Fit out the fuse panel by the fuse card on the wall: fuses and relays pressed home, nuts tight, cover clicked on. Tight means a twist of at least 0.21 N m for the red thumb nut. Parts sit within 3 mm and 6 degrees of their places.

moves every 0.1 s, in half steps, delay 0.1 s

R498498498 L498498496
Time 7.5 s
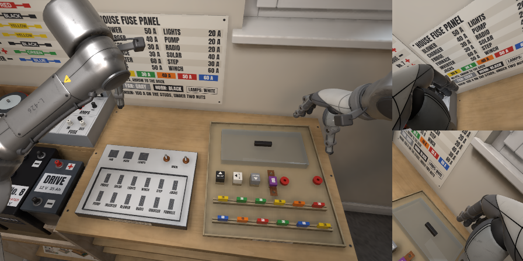C549 R568612341501600500478501598104t509490633i525612635m507613635r489613631e641600278 L452594367500600500521500402104t509510633i525388635m507387635r489387631e398590292

E508502
E530508
E561516
R498498496 E594525
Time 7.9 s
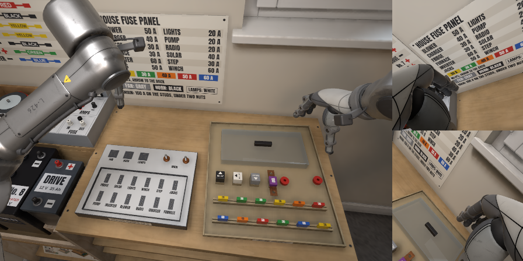C549 R568612342501600499478501598104t509490633i525612635m507613635r489613631e641600279 L452594367500600500521500402104t509510633i525388635m507387635r489387631e398590292

E623532
E643537
E653539
E651539
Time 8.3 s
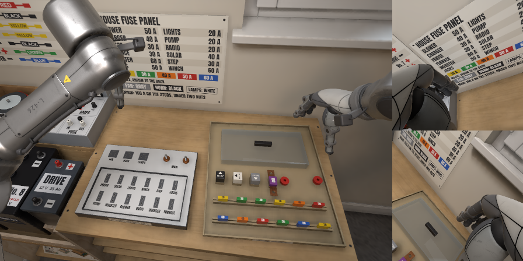C549 R568612341501600499478501598104t509490633i525612635m507613635r489613631e641600279 L452594366500600500521500402104t509510633i525388635m507387635r489387631e398590292

E638536
E614530
E582522
hold
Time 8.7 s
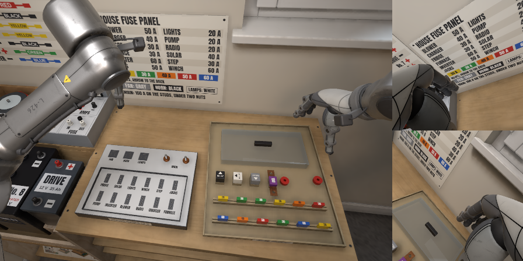C549 R568612341501600499478501598104t509490633i525612635m507613635r489613631e641600279 L452594366500600500521500402104t509510633i525388635m507387635r489387631e398590292

hold
hold
hold
hold
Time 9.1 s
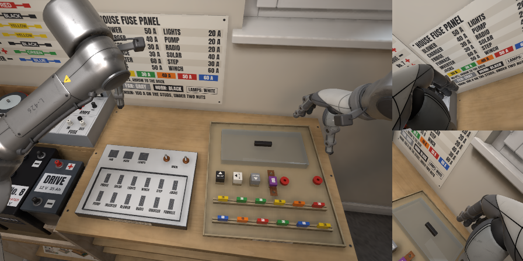C549 R568612341501600499478501598104t509490633i525612635m507613635r489613631e641600279 L452594367500600500521500402104t509510633i525388635m507387635r489387631e398590292

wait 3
R499492498 L498492499
R499484498e499488504 L498484499e502488501
R499474496e499476502 L499474496e501478502
R497466497e499468502 L498466494e501468502
R497458497e498466507 L497460497e502464501
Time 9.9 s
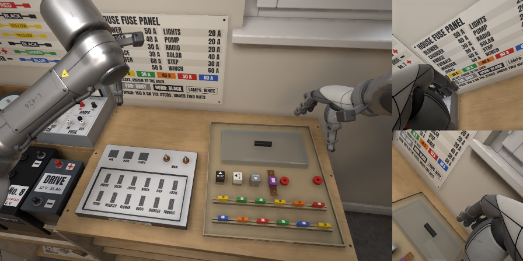C549 R568609342501600499478501598104t509490633i525612635m507613635r489613631e641597279 L452591367500600500521500402104t509510633i525388635m507387635r489387631e398587293

R499450496e496462509 L498452499e505458503
R499446496e496458509 L499446498e507452502
R499448498e496458507 L499446496e504452501
R499454498e498460507 L499452496e502458501
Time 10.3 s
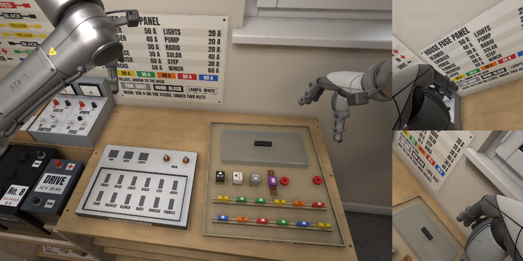C549 R568600341501600499478501598104t509490633i525612635m507613635r489613631e641588279 L452581367500600500521500402104t509510633i525388635m507387635r489387631e398578293

R497456497e499460504 L497458497e501460502
R497454497e497458505 L499454496e502458501
R499454496e497460505 L497456497e502460501
R499458496e499464504 L499458496e502462501
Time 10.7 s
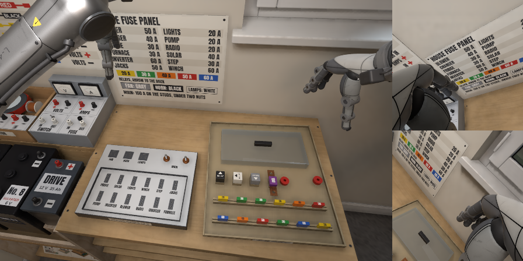C549 R568590341501600499478501598104t509490633i525612635m507613635r489613631e640579279 L452572367500600500521500402104t509510633i525388635m507387635r489387631e398568292

R499456496e498464507 L499458496e502460501
R498458499e498462507 L499456496e502460501
R498458499e499460504 L497458497e502462501
R499460496e499462504 L497460497e503464503
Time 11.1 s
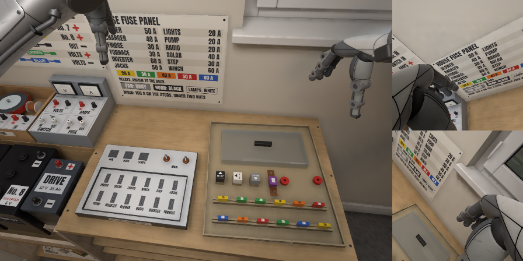C549 R568581341501600499478501598104t509490633i525612635m507613635r489613631e640570279 L452563367500600500521500402104t509510633i525388635m507387635r489387631e398560292

R499456496e499462504 L497456497e503460503
R499452496e497458505 L499454496e502456501
R499454496e497460505 L499456496e502458501
R497460497e497464505 L499460496e502462501
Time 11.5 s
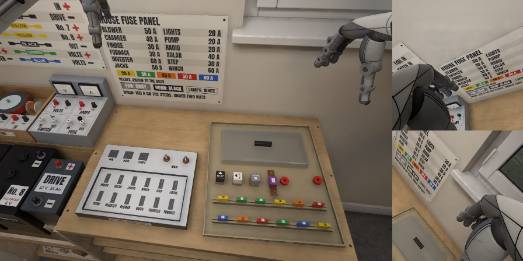C549 R568572341501600499478501598104t509490633i525612635m507613635r489613631e641561279 L452554367500600500521500402104t509510633i525388635m507387635r489387631e398551292

R497462497e498466507 L497460497e503464503
R499458496e497462505 L498458499e503462503
R499456496e499460504 L499456496e502460501
R499454496e498460507 L499454496e502458501
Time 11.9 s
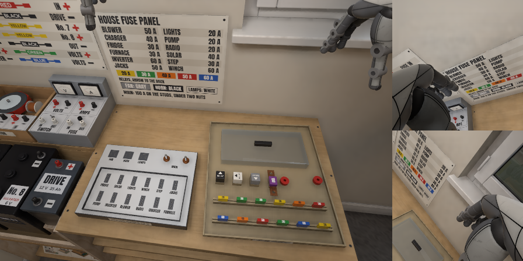C549 R568564341501600499478501598104t509490633i525612635m507613635r489613631e641553279 L452545367500600500521500402104t509510633i525388635m507387635r489387631e398542292

R497452497e498460507 L497454497e502458501
R497454497e498460507 L497454497e502458501
R498456499e498460507 L497456497e502460501
R499456498e499460504 L499456496e502460501
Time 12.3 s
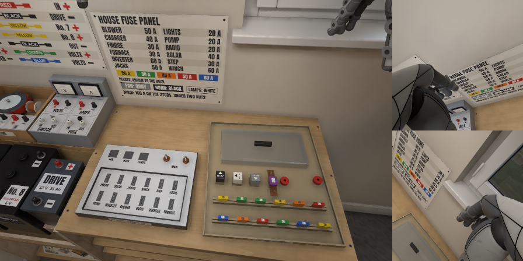C549 R568554341501600499478501598104t509490633i525612635m507613635r489613631e641543279 L452536367500600500521500402104t509510633i525388635m507387635r489387631e398533292

R499456496e499462504 L499458496e502460501
R498460494e499464504 L499460496e501462502
R499466496e500462500 L497466497e499466502
R497476497e500470500 L497476497e499476502
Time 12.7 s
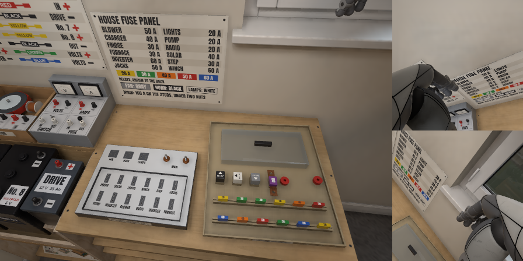C549 R568546341501600499478501598104t509490633i525612635m507613635r489613631e641534279 L452527367500600500521500402104t509510633i525388635m507387635r489387631e398524292

R497484497 L497486497
L497494497
R499496498
hold
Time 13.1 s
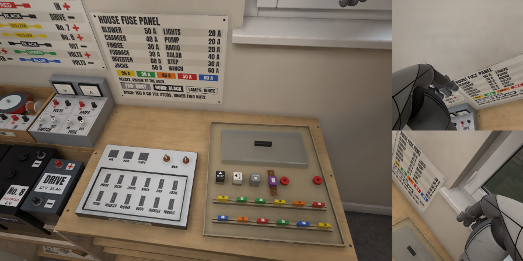C549 R568542341501600499478501598104t509490633i525612635m507613635r489613631e641530278 L452524367500600500521500402104t509510633i525388635m507387635r489387631e398520292

hold
hold
B500502499
B498509494
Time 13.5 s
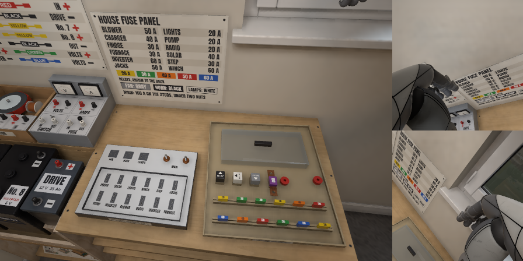C549 R568542342501600499478501598104t509490633i525612635m507613635r489613631e641530278 L452524367500600500521500402104t509510633i525388635m507387635r489387631e398520292

B496521486
B494535478
B492547471
B491555466
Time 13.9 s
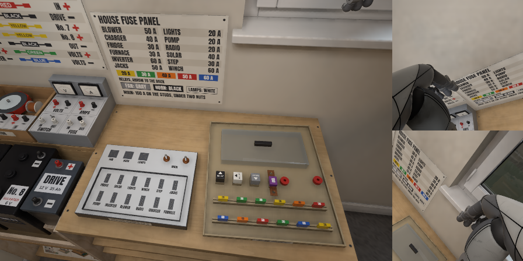C549 R567543336500600499482501598104t509490633i525612635m507613635r489613631e636530271 L452524366499600500517500401104t509510633i525388635m507387635r489387631e393521293

B491560462
B491562461
B490560462
B491555465
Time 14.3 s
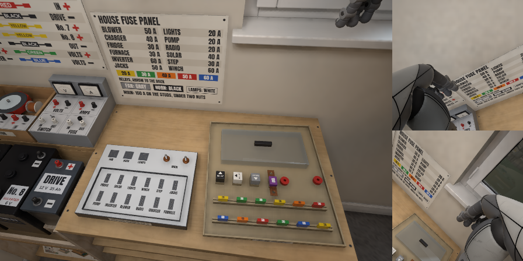C549 R555542320501600500492501600104t509490633i525612635m507613635r489613631e619530247 L444524361500600500507500400104t509510633i525388635m507387635r489387631e380520296

B493547470
B494535478
B496522486
B498509494
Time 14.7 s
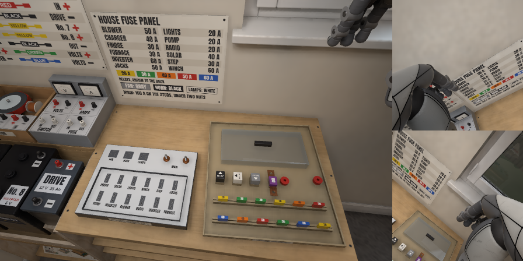C549 R546542308501600499501501600104t509490633i525612635m507613635r489613631e604530229 L439524359500600500498500400104t509510633i525388635m507387635r489387631e371520300

hold
hold
hold
hold
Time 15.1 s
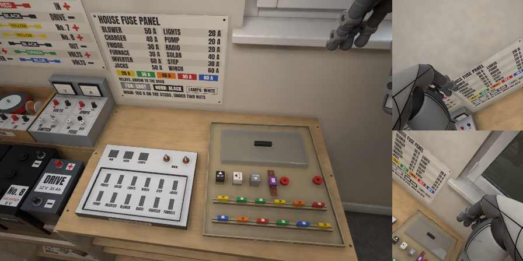C549 R546543307501600499502501600104t509490633i525612635m507613635r489613631e602530227 L440524359500600500497500400104t509510633i525388635m507387635r489387631e370520300

hold
hold
hold
hold
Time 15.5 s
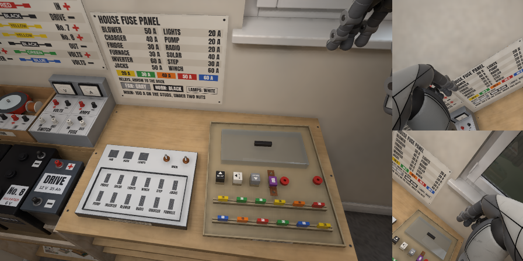C549 R545542306501600499502501600104t509490633i525612635m507613635r489613631e602530228 L439524359500600500497500400104t509510633i525388635m507387635r489387631e369520300

hold
hold
E493499
E472497
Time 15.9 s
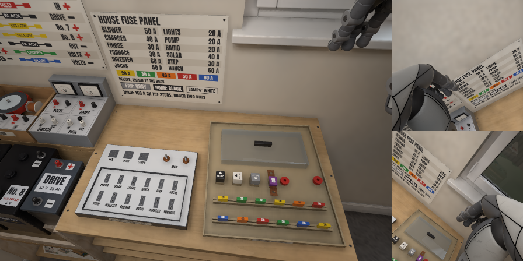C549 R546542306501600499502501600104t509490633i525612635m507613635r489613631e602530227 L440524359500600500497500400104t509510633i525388635m507387635r489387631e369520300

E441494
E408492
E379489
E358487
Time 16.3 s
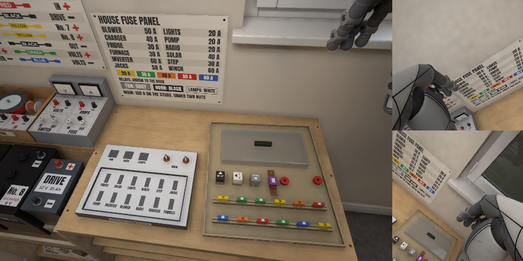C549 R546542306501600499502501600104t509490633i525612635m507613635r489613631e602530228 L439524359500600500497500400104t509510633i525388635m507387635r489387631e369520300

E346486
E346486
E356487
E377489
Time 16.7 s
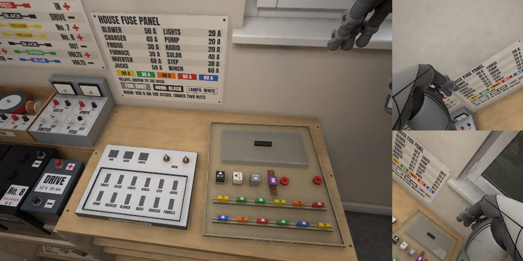C549 R546542306501600499502501600104t509490633i525612635m507613635r489613631e602530228 L440524359500600500497500400104t509510633i525388635m507387635r489387631e369520300

E406491
E441495
hold
hold
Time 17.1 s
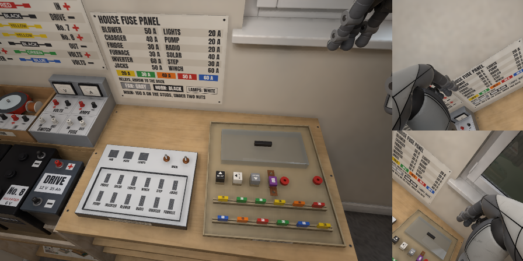C549 R546542306501600499502501600104t509490633i525612635m507613635r489613631e602530228 L440524359500600500497500400104t509510633i525388635m507387635r489387631e369520300

hold
hold
hold
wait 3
Rr499483501
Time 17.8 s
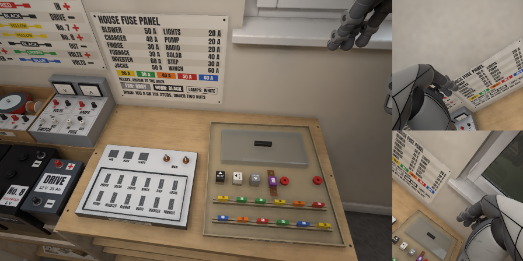C549 R546542306501600499502501600104t509490633i525612635m507613635r489613631e602530228 L440524359500600500497500400104t509510633i525388635m507387635r489387631e369520300

Rr499454491
Ri501500500r500434460
Rr501450443
Rr502478452
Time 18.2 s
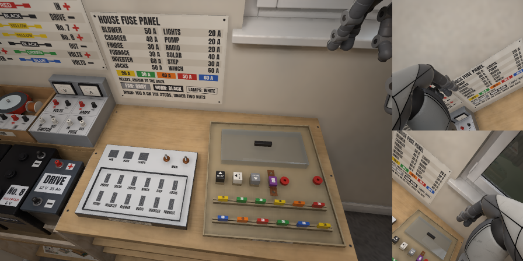C549 R546542306501600499502501600104t509490633i525612635m507613635r488553608e602530228 L439524359500600500497500400104t509510633i525388635m507387635r489387631e369520300

hold
Rr501500493
Rr500500498
R495500497
R487502499499498504500
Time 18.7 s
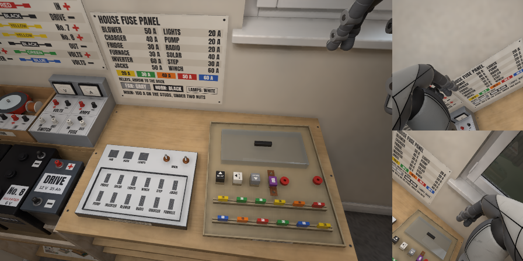C549 R546542306501600499502501600104t509490633i526612635m507613635r490543572e602530228 L440524359500600500497500400104t509510633i525388635m507387635r489387631e369520300

R477508500499496511500
R465514501498496517500e501510506
R453518502498494523500e501508504
R442520498495492530500e501514506
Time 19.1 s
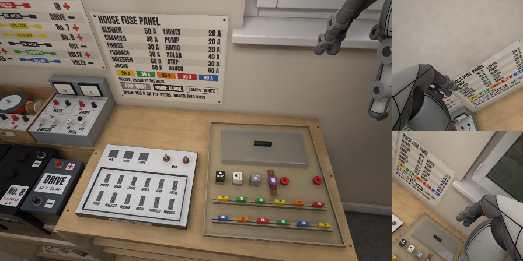C549 R542544307494600498500502600104t509490633i526612635m507613635r489543572e602531228 L440524359500600500497500400104t509510633i525388635m507387635r489387631e369520300

R429520497493494539500e502520508
R421520497491496548500e502522508
R414514495489496554500e503526505
R410508494485500564500e503530505
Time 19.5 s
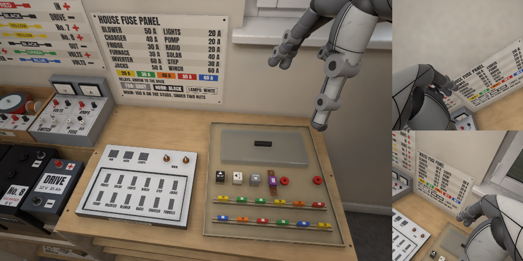C549 R526548307468595493495506600104t509490633i526612635m506613635r489543572e602534229 L439524359500600500497500400104t509510633i525388635m507387635r489387631e369520300

R410500494479506571500e503534505
R415488499474510577500e503536505
R426480508468518584500e503540503
R441476521459526591500e502544501
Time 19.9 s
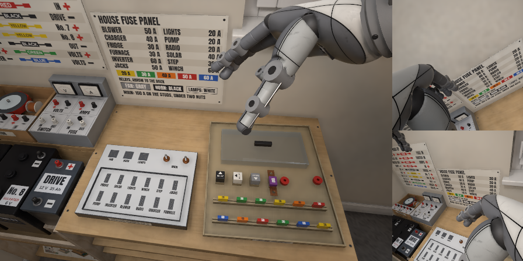C549 R506547306428567482492517598104t509490633i526612635m506613635r489543572e603540230 L440524359500600500497500400104t509510633i525388635m507387635r489387631e369520300

R457490536448532596500e503558503
R474530552430538600500e501582510
R486592567407544604500e493618512
R497658579381554608500e484646510
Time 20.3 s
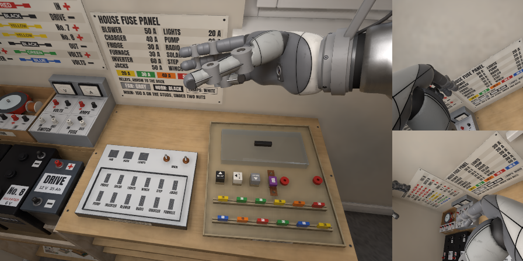C549 R496543314401500489491548587104t509490633i526612635m506613635r489543572e603551230 L439524359500600500497500400104t509510633i525388635m507387635r489387631e369520300

R512680580366562606500
R531656573371564594500
R545606563389562584500
R551578553404560578500e485538508
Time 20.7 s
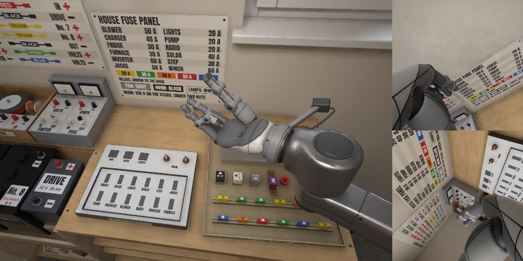C549 R501574335432450554461587530104t509490633i526612635m506613635r489543572e600577231 L440524359500600500497500400104t509510633i525388635m507387635r489387631e369520300

R554574542412558576500
R553578530416558577500e488524509
R550584516421560578500e488524509
R544586503426562576500e488524509
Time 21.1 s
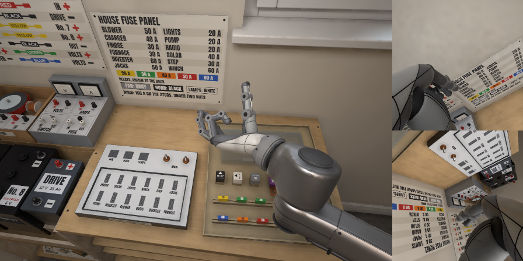C549 R515593346488480597422562503104t509490633i526612635m506613635r489543572e597585231 L439524359500600500497500400104t509510633i525388635m507387635r489387631e369520300

R535586491430562575500e486526510
R531580482436564574500e486524510
R525572477442564571500e488522509
R520564474449564567500e488520509
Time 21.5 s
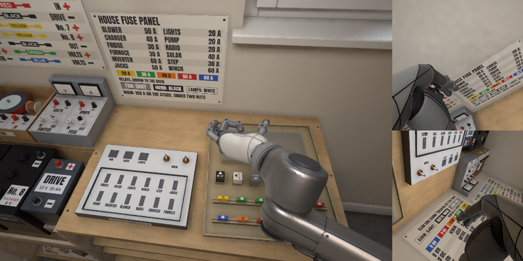C549 R525614345528535589404517524104t509490633i526612635m506613635r489543572e595590232 L440524359500600500497500400104t509510633i525388635m507387635r489387631e369520300

R515556471454564561500e488518509
R511548470458562556500e488516509
R507542469464560552500e488514509
R503536470469560547500e490514509
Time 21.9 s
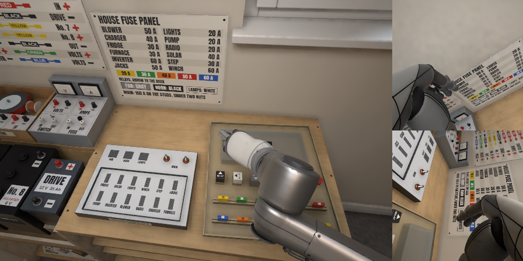C549 R529629338535577554424490564104t509490633i526612635m506613635r489543572e593594232 L440524359500600500497500400104t509510633i525388635m507387635r489387631e369520300

R501530473472558542500e490514509
R502526475474554537500e490512509
R500522475479550532500e492512508
R498520478482546527500e492512508
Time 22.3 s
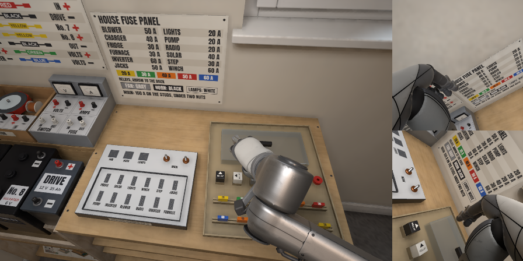C549 R530637331523595522461488591104t509490633i526612635m506613635r489543572e591597233 L439524359500600500497500400104t509510633i525388635m507387635r489387631e369520300

R499516480484540525500e492510508
R500512484486536520500e493508506
R500510484489530515500
R499508488490524511500e494506508
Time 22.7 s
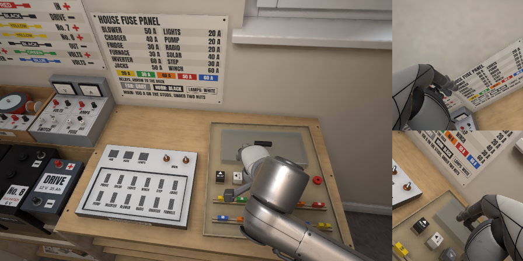C549 R529641326508600506493495600104t509490633i526612635m506613635r489543572e590599233 L440524359500600500497500400104t509510633i525388635m507387635r489387631e369520300

R498506490494518508500
R498502492497512505500
R499500494499506502500e497498505
hold
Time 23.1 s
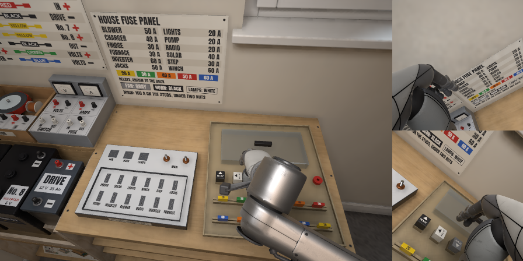C549 R529643324501600500508500600104t509490633i526612635m506613635r489543572e589600233 L439524359500600500497500400104t509510633i525388635m507387635r489387631e369520300

hold
R498498499500500500500
hold
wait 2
R495494497
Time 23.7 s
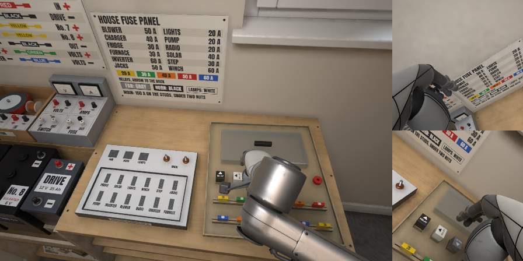C549 R529643324501600499509500600104t509490633i526612635m506613635r489543572e589600233 L439524359500600500497500400104t509510633i525388635m507387635r489387631e369520300

R495494495
hold
hold
R498500499t500502501i500499501m500499500
R498502499t501504501i500496501m500496500
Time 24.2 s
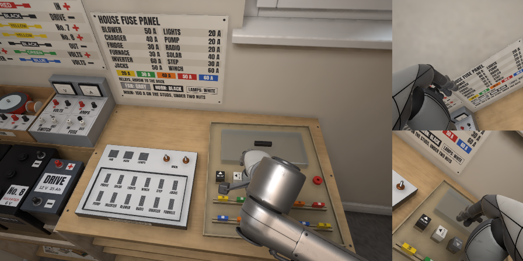C549 R529643324501600500509500600104t509490633i526612635m506613635r489543572e589600234 L439524359500600500497500400104t509510633i525388635m507387635r489387631e369520300

R498508499t501505501i500495501m500495500
R500512498t501505500i500496500m500494500
R499514496t501507500i500497499m500493500
R499516496t501507500i500497498m500491500
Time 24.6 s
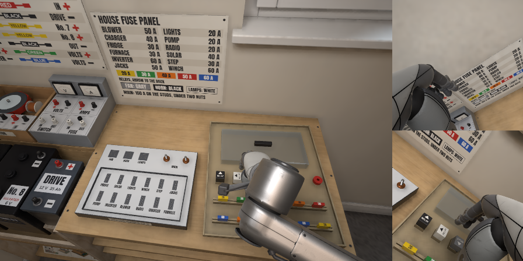C549 R529645324501600499509501600095t509494634i525603637m506608635r489543572e588601233 L439524359500600500497500400104t509510633i525388635m507387635r489387631e369520300

R499518496m500489500
R499520496t501504499i500496499m500489500
R498520499t501506500i500494500m500489500
R498522499t501509500i500491500m500489500
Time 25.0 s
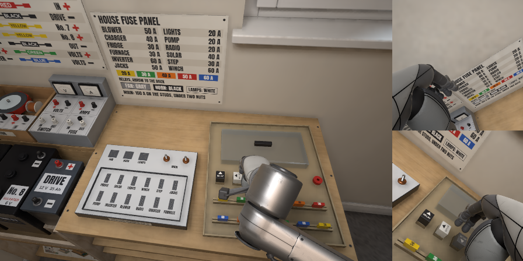C549 R529649323501600499509501600079t511502634i525599636m506595635r489543572e588603232 L440524359500600500497500400104t509510633i525388635m507387635r489387631e369520300

R497522497t502510500i500490500m500494500
R499522496t502510500i500490500m500495500
R500524498t502510500i500489500m500495500
R498526499t502510500i500489500
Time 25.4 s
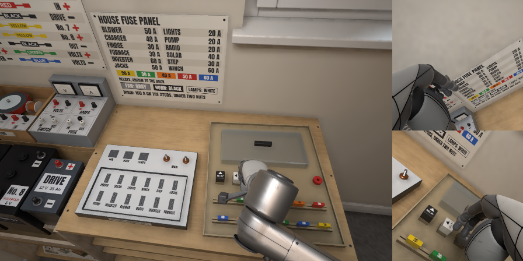C549 R529654323501600499509501600057t512513634i525588636m506586635r489543572e586605231 L439524359500600500497500400104t509510633i525388635m507387635r489387631e369520300

R498526499t501509500i500495500m500495500
R500526498t501503500i500495500m501495500
R500526498t500503500i500496500m501495500
R500528498t501503500i500495500m500495500
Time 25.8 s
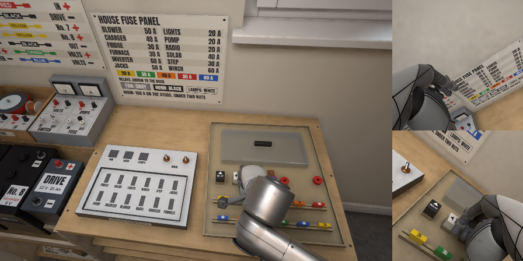C549 R529660323501600499509501600039t514523634i525578636m507579635r489543572e585608229 L439524359500600500497500400104t509510633i525388635m507387635r489387631e369520300

R498530499t501504500m500496500
R500530498t501504500i500498500m500497500e492510502
R500522498t500505499i500496499m500497499r500500499
R498512499500500500500t500501500i500499500m500499500r500501500
